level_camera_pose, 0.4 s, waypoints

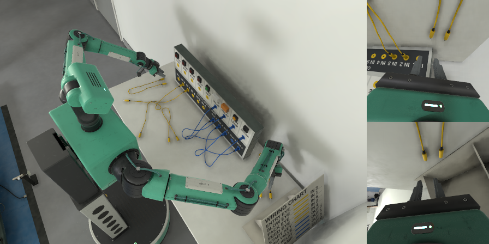R 420 1220 449, -9 77 -63, 99 0 -13, 30. L -135 1219 1242, 62 77 17, -28 1 96, 31. Base. Camera 2127, 0 82 57, 100 0 0
R605805362491577437599500487030 L466805560562577517472501596031 B500500500

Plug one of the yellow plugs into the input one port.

L466813561561577518472500596034
